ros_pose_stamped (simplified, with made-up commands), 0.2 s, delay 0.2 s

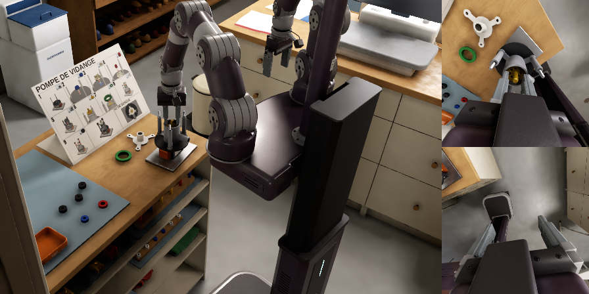R 278 -307 310, 0 0 -100, 0 -100 0, 94. L 454 30 158, 0 -1 -100, -69 -73 1, 29. Base. Camera -576 998 1159, 50 -61 -62, -74 -67 6
right_pose: {position: {x: 0.2784, y: -0.3069, z: 0.3099}, orientation: {x: -1.000, y: 0.000, z: 0.001, w: 0.001}}
right_gripper: {position: 0.0940}
left_pose: {position: {x: 0.4535, y: 0.0304, z: 0.1575}, orientation: {x: 0.930, y: -0.369, z: 0.000, w: 0.003}}
left_gripper: {position: 0.0294}
base: {forward: 0.0000, left: 0.0000, turn_left: 0.000}

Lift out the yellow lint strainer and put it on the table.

right_pose: {position: {x: 0.2781, y: -0.3068, z: 0.3099}, orientation: {x: -1.000, y: 0.000, z: 0.000, w: 0.000}}
left_pose: {position: {x: 0.4534, y: 0.0304, z: 0.1569}, orientation: {x: 0.930, y: -0.369, z: 0.001, w: 0.003}}
left_gripper: {position: 0.0004}
